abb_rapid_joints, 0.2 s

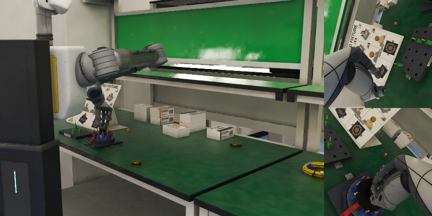R joints 89 36 -96 128 -134 86 -56, 450 -43 92, -1 4 -100, 100 -9 -1, 22, tips 15 31 134, 26 69 135, 7 70 135, -11 44 65. L joints 63 90 -91 137 11 -39 47, 559 302 180, 44 26 -86, -64 76 -9, 10, tips 15 -32 134, 17 -70 135, 7 -47 80, -11 -44 71. Torso joints 674. Base. Camera -1227 -861 515, 94 28 -18, 28 -96 0
T_ROB_R: MoveAbsJ [89.1,36.2,-95.7,128.1,-133.7,86.4,-56.4], vmax, fine, tool0;
T_ROB_R: g_MoveTo 22.4;
T_ROB_R: Set_thumb [15.3,31.0,134.0];
T_ROB_R: Set_index [25.7,69.3,135.2];
T_ROB_R: Set_middle [6.9,69.9,135.5];
T_ROB_R: Set_ring [-10.6,43.7,64.7];
T_ROB_L: MoveAbsJ [63.2,90.3,-91.3,137.3,10.8,-39.3,47.2], vmax, fine, tool0;
T_ROB_L: g_MoveTo 10.4;
T_ROB_L: Set_thumb [15.4,-31.8,134.4];
T_ROB_L: Set_index [16.5,-69.9,135.2];
T_ROB_L: Set_middle [7.1,-46.9,79.6];
T_ROB_L: Set_ring [-10.6,-43.7,70.9];
Set_torso [674.2];
Set_base [0.0,0.0,0.0];

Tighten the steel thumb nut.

T_ROB_R: MoveAbsJ [86.7,29.5,-92.3,121.4,-125.4,100.5,-39.1], vmax, fine, tool0;
T_ROB_R: g_MoveTo 7.0;
T_ROB_R: Set_thumb [15.4,40.0,132.0];
T_ROB_R: Set_index [24.5,64.0,133.4];
T_ROB_R: Set_middle [6.6,63.4,133.1];
T_ROB_R: Set_ring [-10.6,44.8,61.7];
T_ROB_L: MoveAbsJ [63.1,90.2,-91.3,137.3,10.6,-39.3,47.3], vmax, fine, tool0;
T_ROB_L: g_MoveTo 10.3;
T_ROB_L: Set_thumb [15.7,-31.8,134.4];
T_ROB_L: Set_index [16.2,-69.9,135.1];
T_ROB_L: Set_middle [7.1,-47.0,79.8];
T_ROB_L: Set_ring [-10.6,-43.7,71.0];
Set_base [-0.1,-0.1,0.0];
